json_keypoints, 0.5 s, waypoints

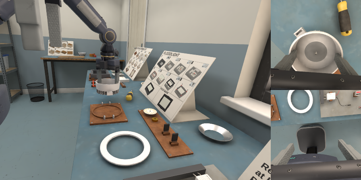R 363 -103 289, 0 0 -100, 0 -100 0, 110. L 501 357 93, 1 1 -100, 75 -66 0, 94. Base. Camera 431 -374 293, 27 91 -31, 96 -27 6
{"right": {"points": [363.0, -102.4, 409.4, 362.7, -37.6, 289.3, 362.7, -167.6, 289.5]}, "left": {"points": [500.7, 356.0, 212.7, 544.4, 319.1, 92.7, 458.4, 394.4, 92.7]}, "base": [0.0, 0.0, 0.000]}

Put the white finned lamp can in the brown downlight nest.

{"right": {"points": [362.7, -102.9, 409.5, 362.6, -38.0, 289.4, 362.6, -168.0, 289.5]}, "left": {"points": [486.0, 224.4, 213.2, 530.3, 184.0, 93.2, 442.1, 265.5, 93.3]}}
